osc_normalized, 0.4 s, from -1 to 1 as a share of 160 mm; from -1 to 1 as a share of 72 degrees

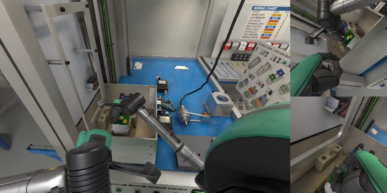R 522 -196 978, 19 27 -94, 93 -35 9, 8, tips 16 30 125, 15 63 126, 6 44 72, -10 40 64, -22 40 57. L 319 -62 1073, 26 25 -93, -83 55 -9, 0, tips 33 -78 95, 29 -110 121, 5 -40 64, -10 -37 59, -22 -38 54. Base. Head -36 36. Camera 83 -51 1437, 65 -47 -60, -58 -81 2

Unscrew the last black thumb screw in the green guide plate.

[0.009, 0.008, 0.001, -0.219, -0.014, 0.546, 1.00, 0.000, 0.007, -0.001, 0.000, 0.000, 0.000, 0.001, 0.002, -0.027, 0.000, 0.000, -0.025, 0.004, 0.007, -0.013, 0.000, 0.000, 0.000, 0.000, 0.000, 0.000, 1.00, 0.000, 0.000, 0.000, 0.000, 0.000, 0.000, 0.000, 0.000, 0.000, 0.000, 0.000, 0.000, 0.000, 0.000, 0.000, 0.000, 0.000, 0.000, 0.000, 0.000]
